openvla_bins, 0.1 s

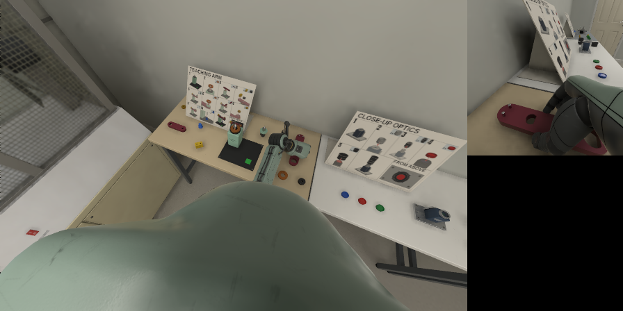R 371 -45 899, 22 -2 98, 92 35 -20, 25, tips 20 25 148, 20 86 150, 8 53 79, -13 50 71. Base. Head 16 60. Camera 785, 0 -50 -87

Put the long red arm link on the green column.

125 122 118 128 121 119 22 128 128 128 128 128 128 128 128 128 128 128 128 128 128 128 128 128
